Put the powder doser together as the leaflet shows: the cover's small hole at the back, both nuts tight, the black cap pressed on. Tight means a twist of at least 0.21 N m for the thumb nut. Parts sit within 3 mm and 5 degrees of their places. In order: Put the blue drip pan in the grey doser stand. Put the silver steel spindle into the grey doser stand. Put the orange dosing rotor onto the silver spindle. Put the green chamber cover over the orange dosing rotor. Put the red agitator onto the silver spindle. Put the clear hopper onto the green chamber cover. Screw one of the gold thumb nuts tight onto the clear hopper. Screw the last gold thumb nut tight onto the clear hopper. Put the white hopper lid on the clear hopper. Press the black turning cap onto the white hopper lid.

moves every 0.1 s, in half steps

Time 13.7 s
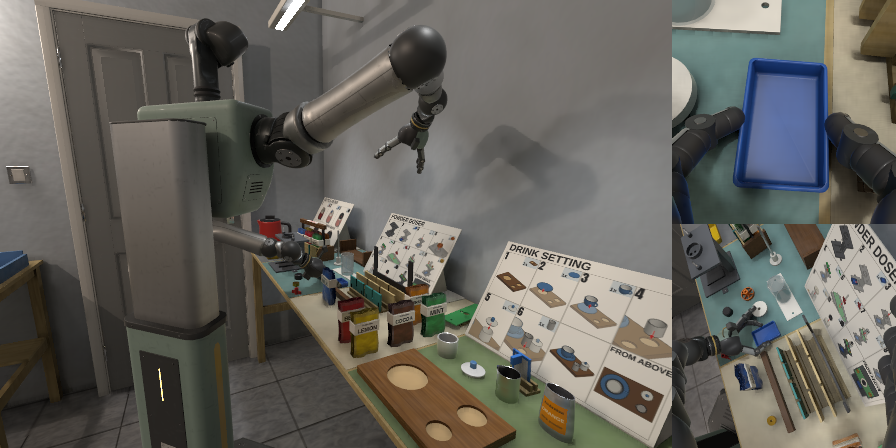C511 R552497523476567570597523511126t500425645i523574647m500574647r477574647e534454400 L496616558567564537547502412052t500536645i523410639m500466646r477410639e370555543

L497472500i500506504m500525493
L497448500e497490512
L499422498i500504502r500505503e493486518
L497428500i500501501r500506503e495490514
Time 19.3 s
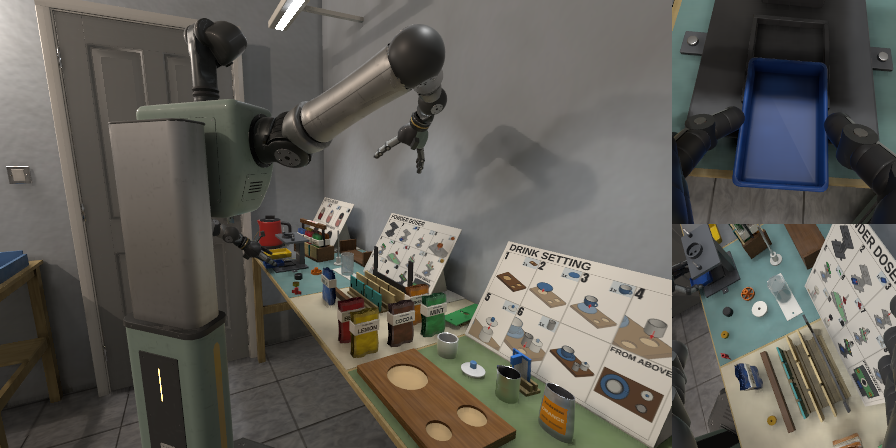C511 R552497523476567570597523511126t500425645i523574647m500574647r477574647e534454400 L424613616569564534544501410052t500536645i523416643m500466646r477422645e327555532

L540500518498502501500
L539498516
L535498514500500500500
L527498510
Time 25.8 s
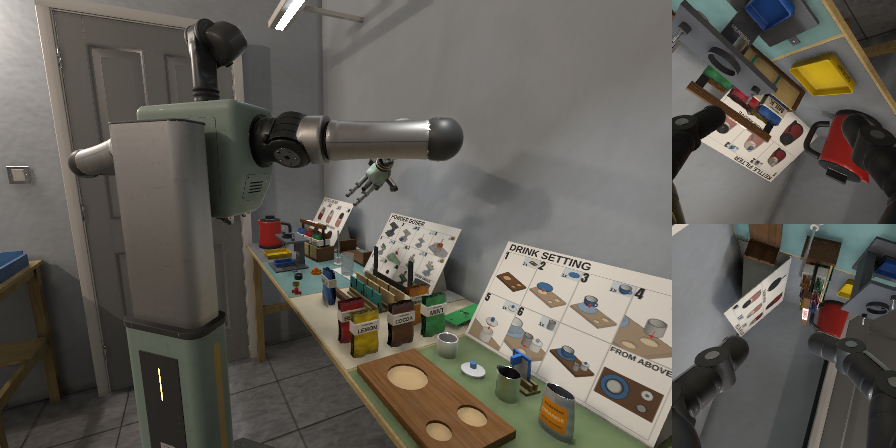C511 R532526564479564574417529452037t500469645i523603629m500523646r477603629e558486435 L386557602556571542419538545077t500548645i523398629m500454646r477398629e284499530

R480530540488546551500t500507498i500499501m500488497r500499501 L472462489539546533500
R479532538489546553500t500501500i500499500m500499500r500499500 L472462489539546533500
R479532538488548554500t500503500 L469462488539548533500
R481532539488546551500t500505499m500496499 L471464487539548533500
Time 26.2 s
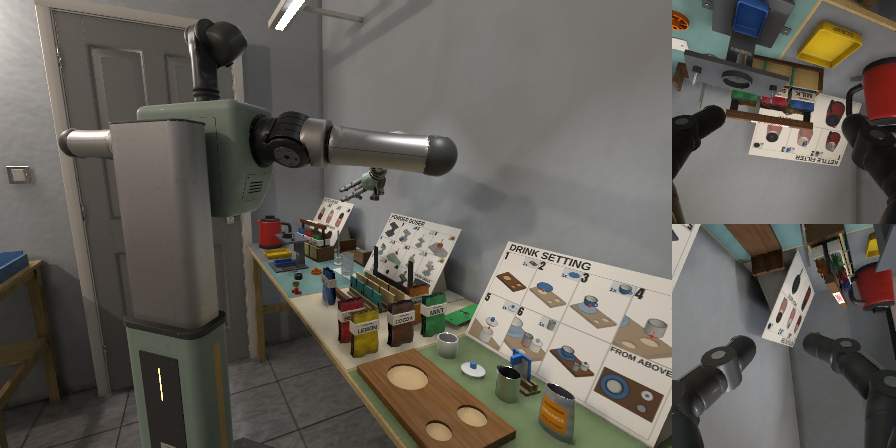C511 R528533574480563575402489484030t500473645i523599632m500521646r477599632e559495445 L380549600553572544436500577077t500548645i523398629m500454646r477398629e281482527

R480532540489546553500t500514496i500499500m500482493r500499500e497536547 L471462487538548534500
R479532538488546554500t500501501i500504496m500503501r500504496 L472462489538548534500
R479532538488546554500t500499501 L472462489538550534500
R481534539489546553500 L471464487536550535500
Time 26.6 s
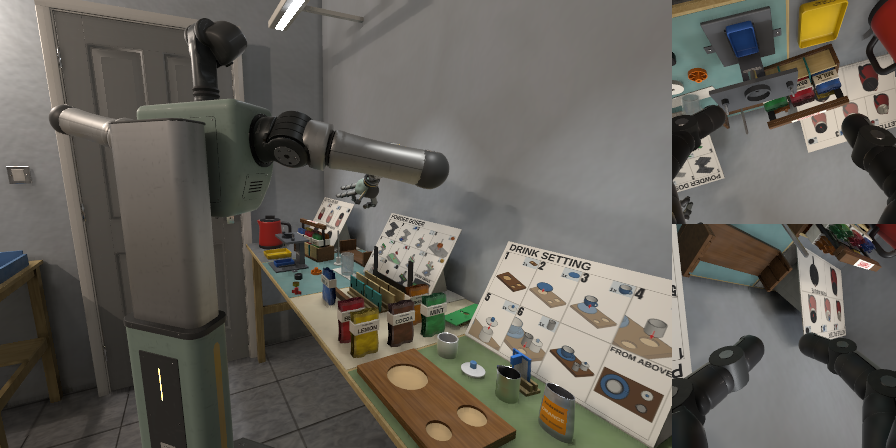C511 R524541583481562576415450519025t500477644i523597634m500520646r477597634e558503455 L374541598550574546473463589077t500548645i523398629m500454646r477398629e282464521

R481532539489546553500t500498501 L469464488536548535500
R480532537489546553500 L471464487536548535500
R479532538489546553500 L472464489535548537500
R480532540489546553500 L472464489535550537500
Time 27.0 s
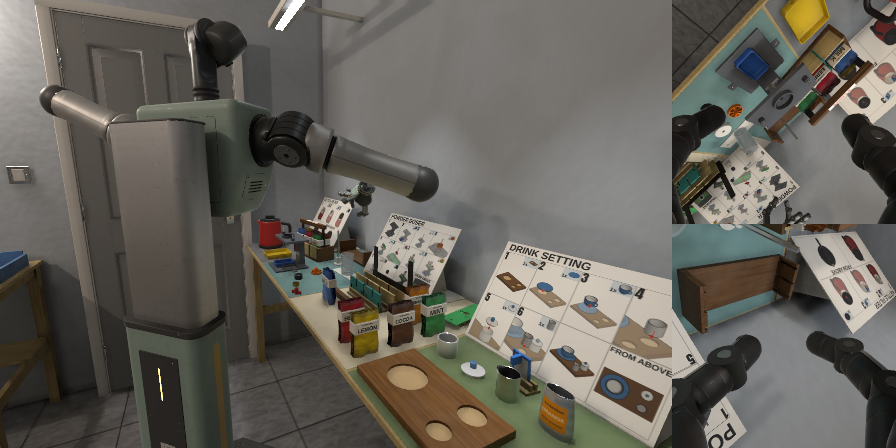C511 R519549592482562577454426549029t500476645i523598633m500523647r477598633e555512463 L367534596547574548519439577077t500548645i523398629m500454646r477398629e284451513

R480534540490546554500 L472466489533550538500
R481534539490544554500 L472464489532548536500
R480536537489544553500 L471464487532550536500
R480534537489544553500 L471466487533550538500
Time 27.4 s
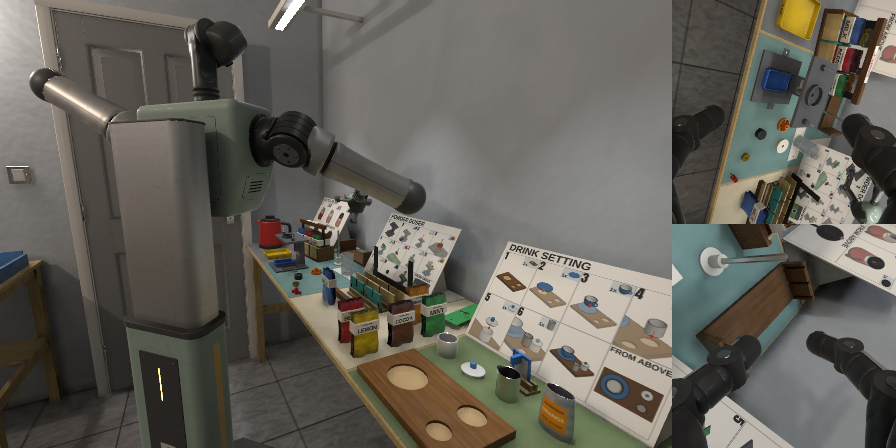C511 R516556600483561577499421562030t500475645i523598633m500523647r477598633e549522472 L362527594544575549556434550077t500548645i523398629m500454646r477398629e286441504

R481534539492546553500 L472466489533550538500
R481536539492546553500e467542532 L472466489530550537500
R480536540490544554500e465540533 L472466489529550539500
R480536540492544556500 L472464489530550540500
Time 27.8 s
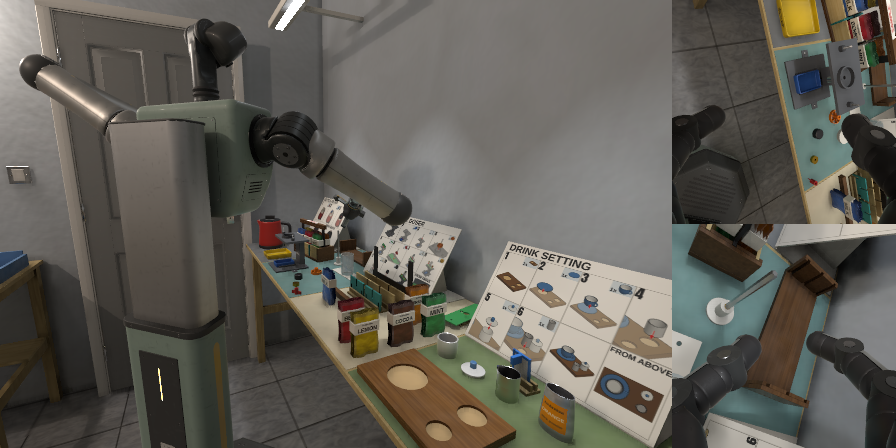C511 R511565610484560578556440557030t500475645i523598633m500523647r477598633e542532479 L354519591540576551587452503077t500548645i523398629m500454646r477398629e290435494

R481536539492544556500 L472466489530550540500e499502461
R480536537490544554500 L472466486529552539500e483526463
R479536538492544553500 L472468489529552539500e486522468
R479538538494542552500 L472470489526548538500e493516473
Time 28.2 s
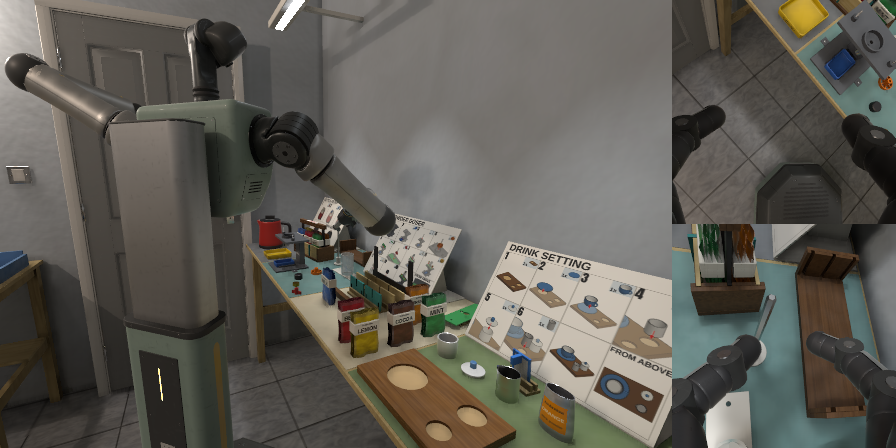C511 R506574619485559579590475535030t500475645i523598633m500523647r477598633e531541486 L348512589537576553590483460077t500548645i523398629m500454646r477398629e289437485

R484534532495534544500 L477476489521540532500e490518480
R491524522495524531500 L485482493515528524500e494510489
R496512508497514517500 L494492495508516514500
R500502500 L499496496
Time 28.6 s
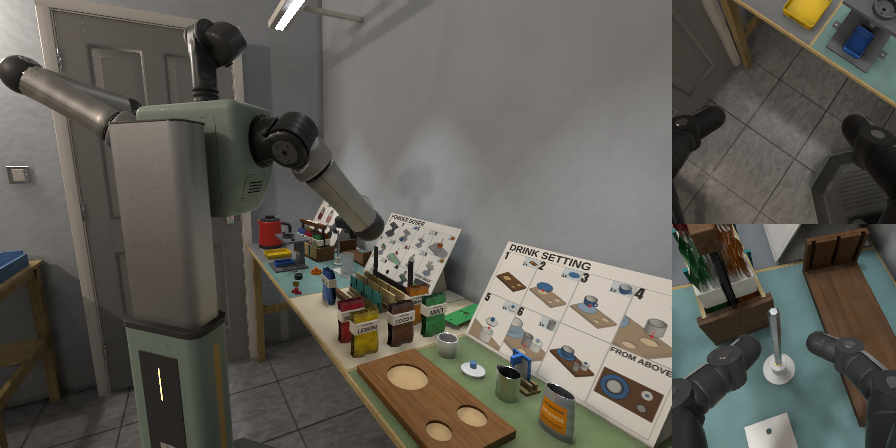C511 R504579623485559580597495522030t500475645i523598633m500523647r477598633e524546490 L345509588536576553583500444077t500548645i523398629m500454646r477398629e288439481

hold
hold
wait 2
R502496496 L502498496
hold
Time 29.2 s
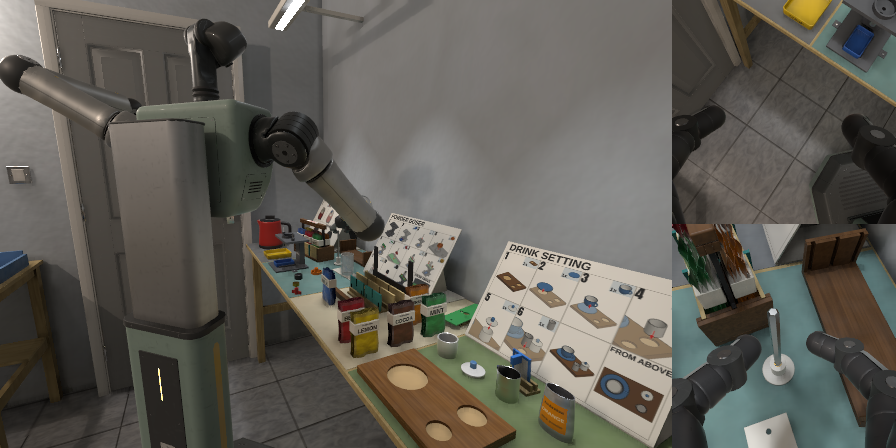C511 R504578623486559580598495521030t500475645i523598633m500523647r477598633e524546490 L345509588536577553583500444077t500548645i523398629m500454646r477398629e288439481

L502498496
hold
hold
R500506503500490500500
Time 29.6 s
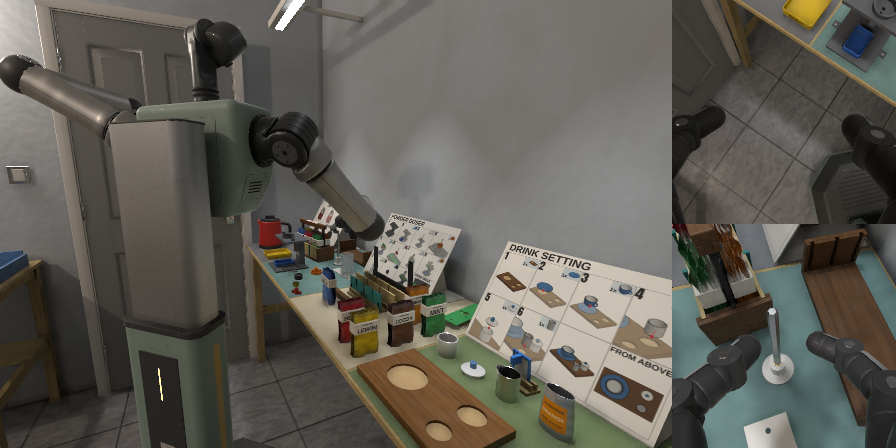C511 R504578623485559580597495522030t500475645i523598633m500523647r477598633e524546489 L345509588536577553583500444077t500548645i523398629m500454646r477398629e288439481

R498516507500482500500
R497528512501478502500
R495538516501476502500
R495534516500484500500
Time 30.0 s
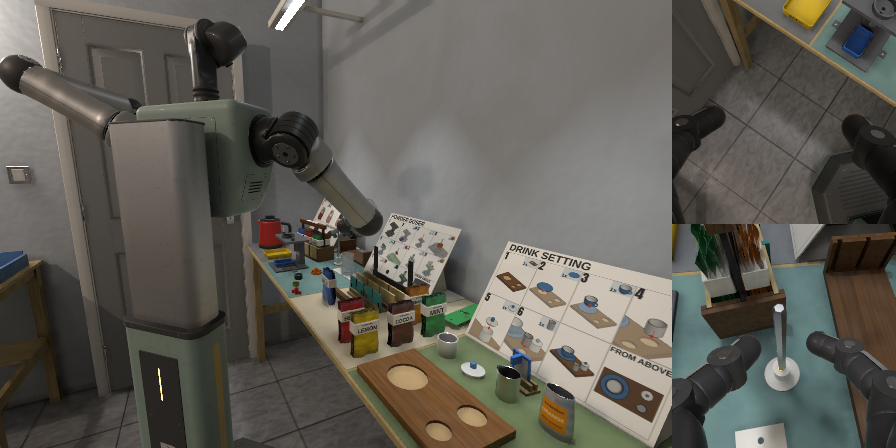C511 R503585627472558576592495538030t500475645i523598633m500523647r477598633e523543495 L345509588536577553583500444077t500548645i523398629m500454646r477398629e288439481

R494528512500492500500
R494526509
R496522508
R496522508 L502498496
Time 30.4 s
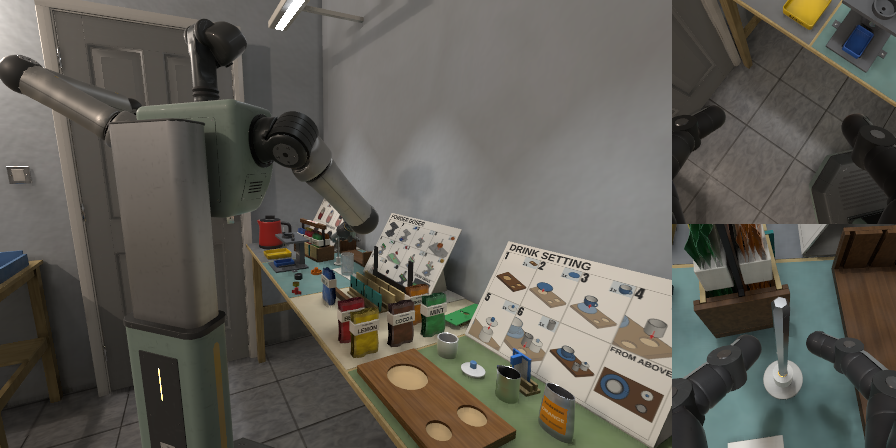C511 R502591629470558576592495540030t500475645i523598633m500523647r477598633e520542499 L345509588536577553583500444077t500548645i523398629m500454646r477398629e288439481

R494522509
R496514505
hold
hold
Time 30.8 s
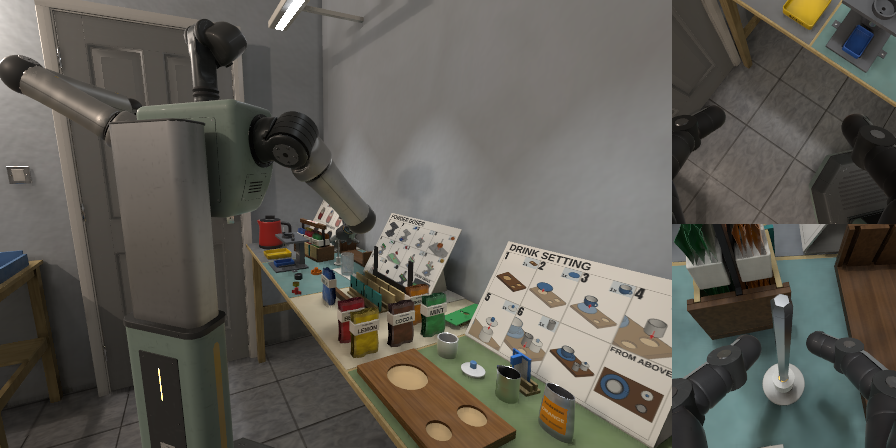C511 R501594631470558576592495540030t500475645i523598633m500523647r477598633e518542501 L345509588536577553583500444077t500548645i523398629m500454646r477398629e288439481

hold
Rt500502500m500498500
Rt500505500m500494500
Rt500505500
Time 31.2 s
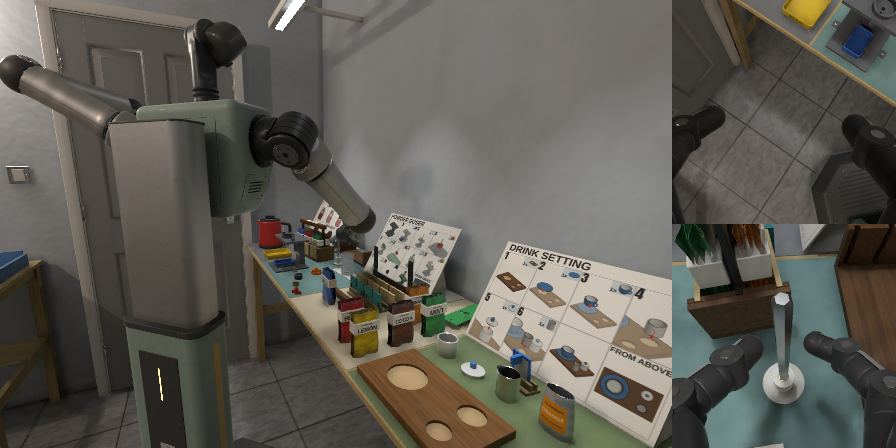C511 R501594630471558576592495540024t500478645i523598633m500520647r477598633e518542500 L345509588536577553583500444077t500548645i523398629m500454646r477398629e288439481

Rt500505500m500494500
Rt500505500m500494500
Rt500505500m500494500
Rt500505500m500494500
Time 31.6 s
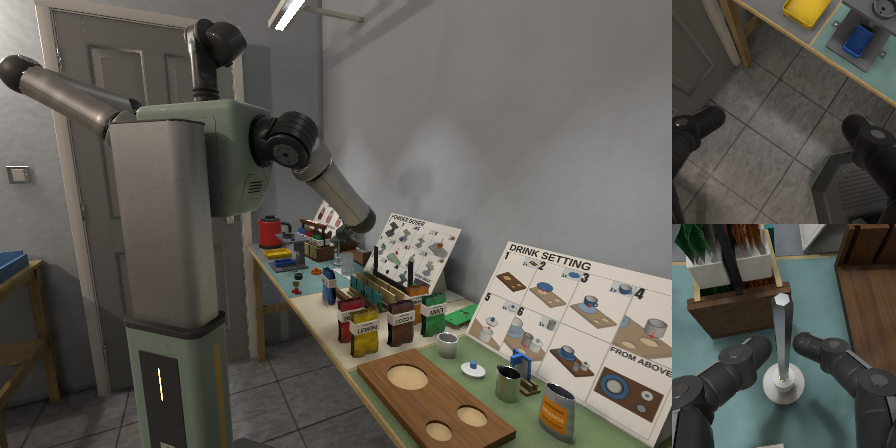C511 R501594630471558576592495540012t500483645i523598633m500513647r477598633e518542501 L345509588536577553583500444077t500548645i523398629m500454646r477398629e288439481

Rt500505500m500494500
Rt500505500m500494500
Rt500505500m500494500
Rt500503499m500495498
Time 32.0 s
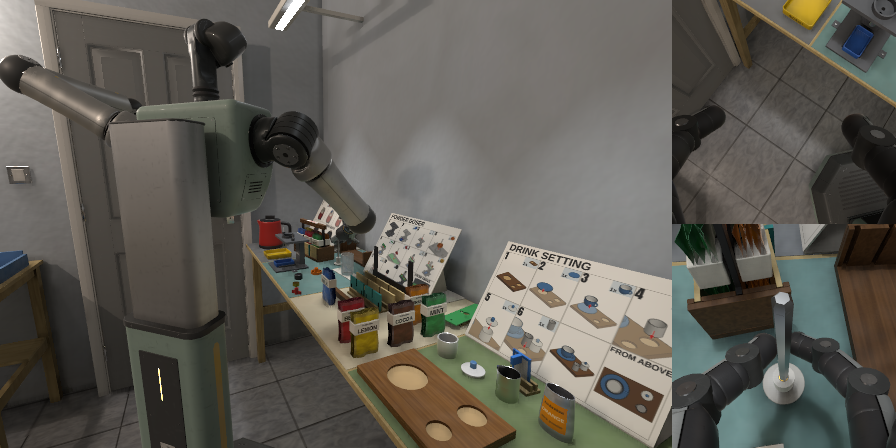C511 R501594631471558576592495540004t500487646i523598633m500509648r477598633e518542501 L345509588536577553583500444077t500548645i523398629m500454646r477398629e288439481

Rt500508496i500502498m500486493r500502498
Rt500513493i500499501m500479487r500499501
Rt500514493i500496503m500478488r500496503
Rt500511496i500495504m500486493r500495504
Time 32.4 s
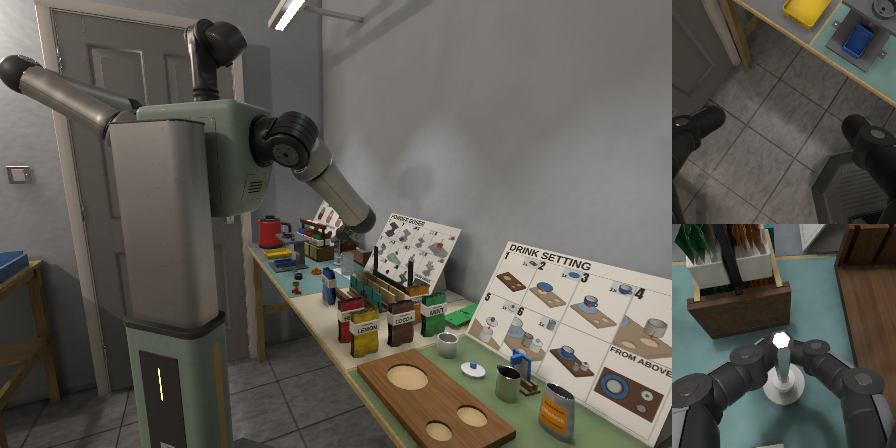C511 R501594631471558576592495540000t500491643i523595635m500501643r477595635e518542501 L345509588536577553583500444077t500548645i523398629m500454646r477398629e288439481

Rt500510496i500495504r500495504
R500496497i500495503r500495503
R500484497t500510495i500497502m500485492r500497502
R502472496t500510495i500497502r500497502
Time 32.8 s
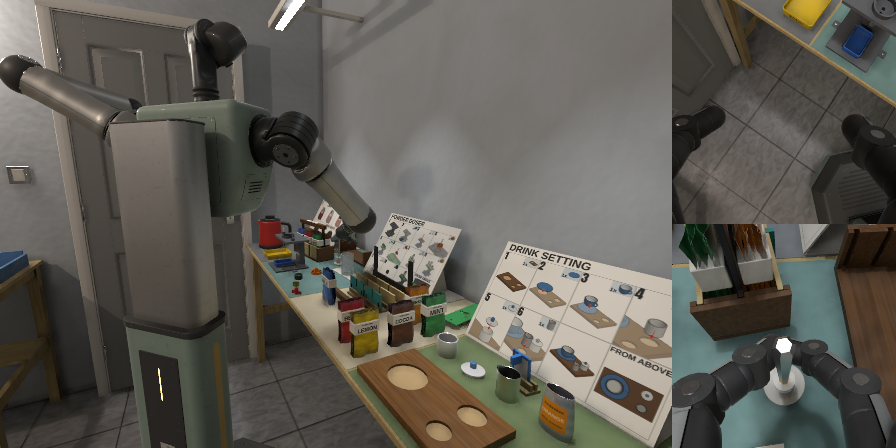C511 R501593631470558576592495540000t500493643i523589640m500500644r477589640e519542500 L345509588536577553583500444077t500548645i523398629m500454646r477398629e288439481

R502464496t500511495i500496502r500496502
R500460497i500497502m500485491r500497502
R500448497i500498501m500484491r500498501
R502438499i500497501r500497501e518482504
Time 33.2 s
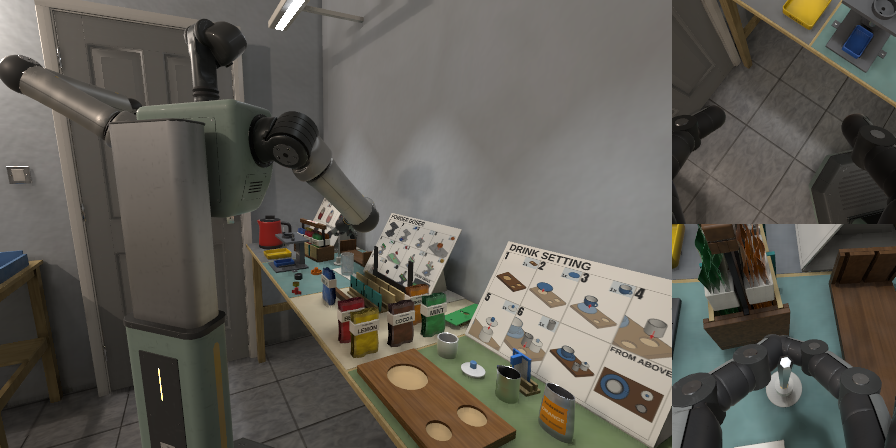C511 R501582630471558576592495540000t500493643i523586642m500500644r477586642e521541500 L345509588536577553583500444077t500548645i523398629m500454646r477398629e288439481

R500440497i500498501r500498501
R500450497t500511495i500497501r500497501
R500472497i500496502m500481489r500496502
R500490497
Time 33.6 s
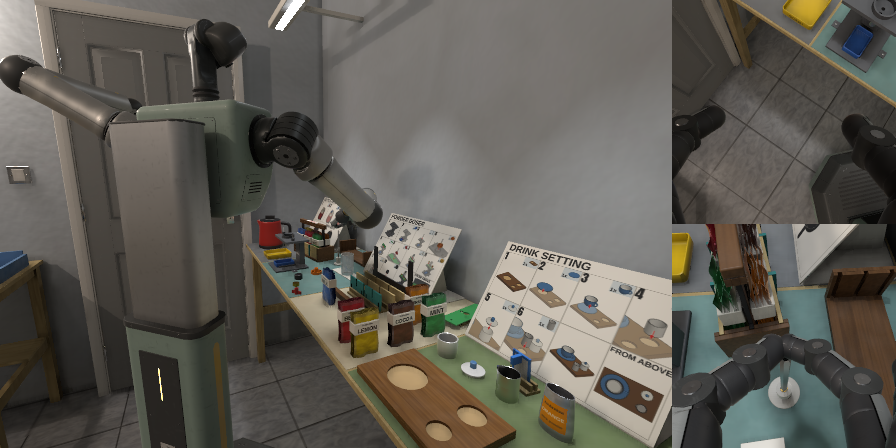C511 R501574630471558576592495540000t500492644i523581644m500503646r477581644e524538500 L345509588536577553583500444077t500548645i523398629m500454646r477398629e288439481

Ri500496502r500496502
hold
Rm500479488
Ri500499500r500499500
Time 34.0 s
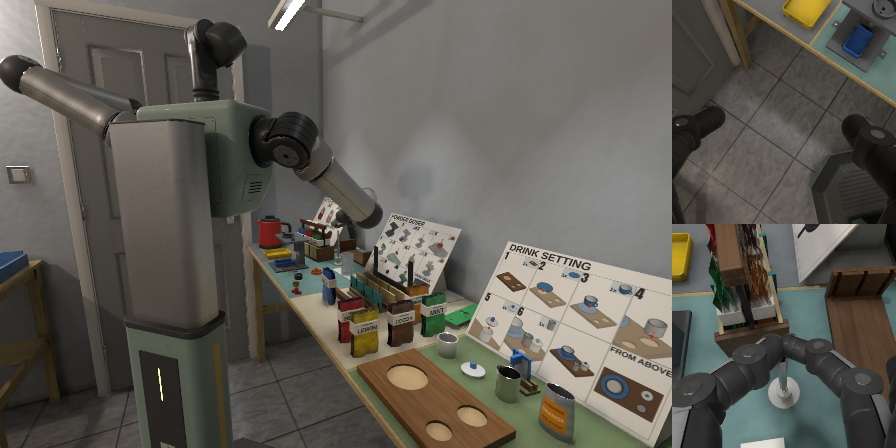C511 R501574630470558576592495540000t500492644i523578645m500504646r477578645e524538500 L345509588536577553583500444077t500548645i523398629m500454646r477398629e288439481

Rt500506497i500506497m500488493r500506497
Rt500493500i500514492m500506499r500514492
Rt500484501i500518490m500518500r500518490
Rt500484501i500515490m500518501r500515490
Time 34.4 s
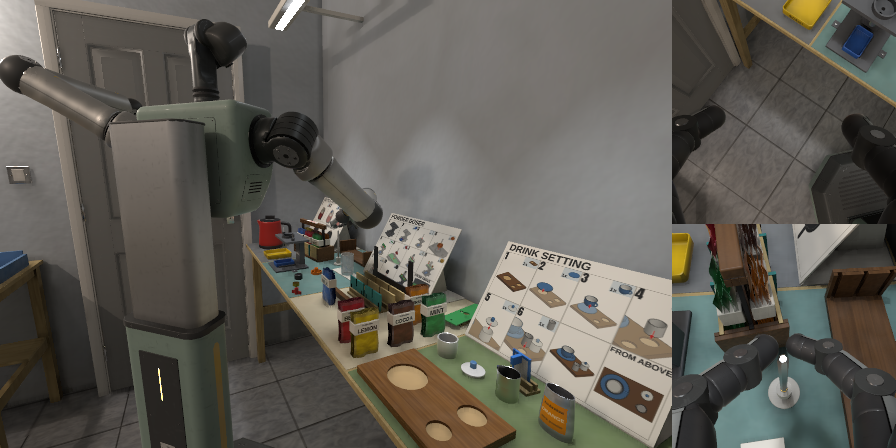C511 R501574630470558576592495540005t500487644i523590639m500509645r477590639e524538500 L345509588536577553583500444077t500548645i523398629m500454646r477398629e288439481

Ri500512490r500512490
Rt500494500
Ri500505496r500505496
hold
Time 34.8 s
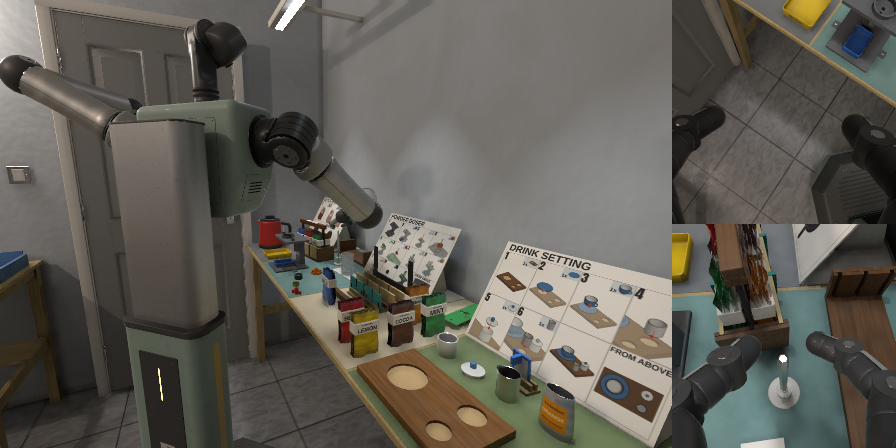C511 R501574630470558576592495540029t500476645i523603629m500522647r477603629e524538500 L345509588536577553583500444077t500548645i523398629m500454646r477398629e288439481

hold
hold
R503510490
R507524482
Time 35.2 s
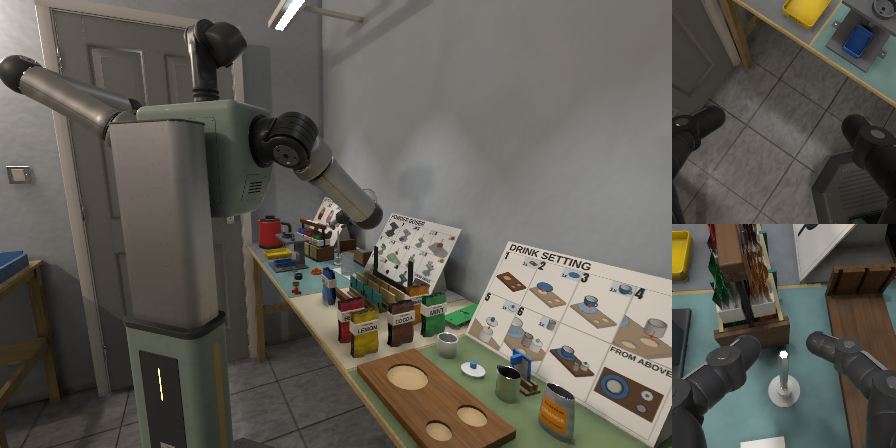C511 R501575630470558576592495540030t500475645i523603629m500523647r477603629e524539500 L345509588536577553583500444077t500548645i523398629m500454646r477398629e288439481

R511540477
R511550477
R508548487500502500500
R502538499
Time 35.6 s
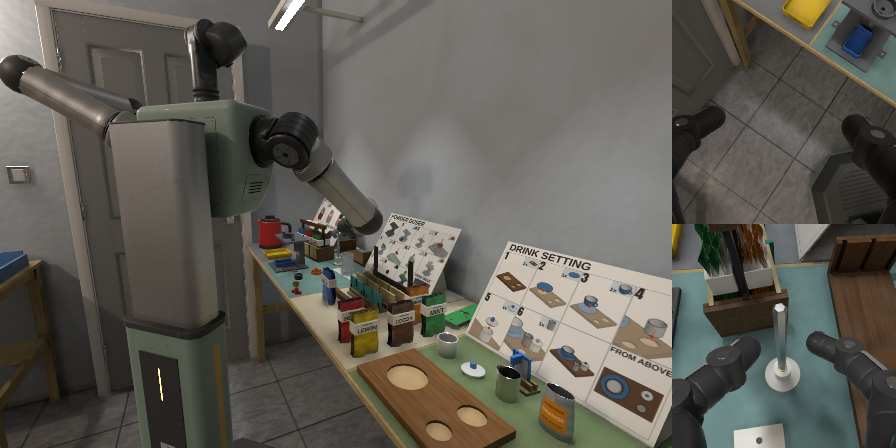C511 R503586626471558576592495539030t500475645i523603629m500523647r477603629e523542496 L346509588536577553583500444077t500548645i523398629m500454646r477398629e288439481

R496534508
R493530510
R493526510
R494524509
